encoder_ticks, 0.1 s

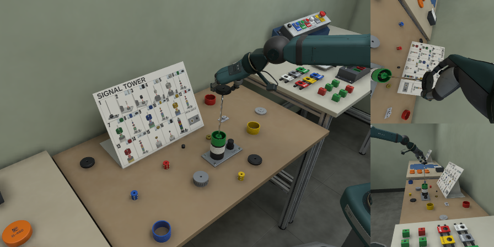R joints 44 4 99 28 -49, 456 -410 317, -7 -57 -82, 99 -12 0, 33, tips 15 14 124, 16 79 125, 7 45 62. Torso joints 480. Base. Camera 769 405 827, -17 -78 -61, -98 22 1
2553,2094,3173,2367,1485,33,15,14,124,16,79,125,7,45,62,480,0,0,2048

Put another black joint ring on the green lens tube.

2553,2095,3179,2359,1486,18,16,29,122,16,64,123,7,45,63,480,0,0,2048
